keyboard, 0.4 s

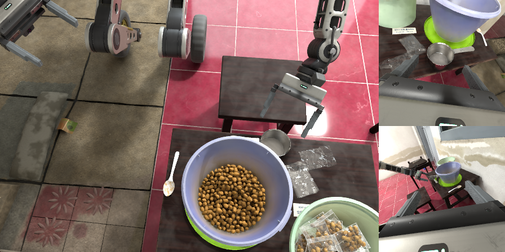R -301 507 440, 84 25 -48, -51 3 -86, 110. L 238 741 350, -42 57 -70, -86 0 51, 108. Camera 1176, -2 91 42, 100 2 0

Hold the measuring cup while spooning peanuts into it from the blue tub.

L> d1 f3 s1 x4
